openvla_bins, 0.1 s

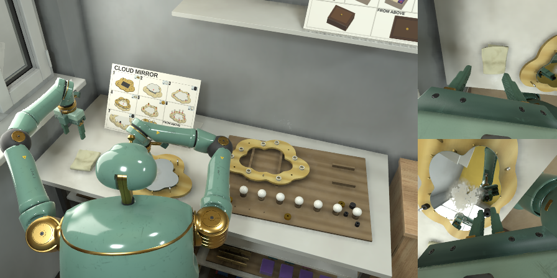R -242 130 1498, -1 77 64, 44 58 -69, 15. L -540 -23 1590, -2 76 65, 92 27 -30, 70. Base. Camera 1163, 2 -76 -65

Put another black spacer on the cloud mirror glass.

110 126 131 128 132 131 0 128 128 128 128 128 128 162 128 128 128
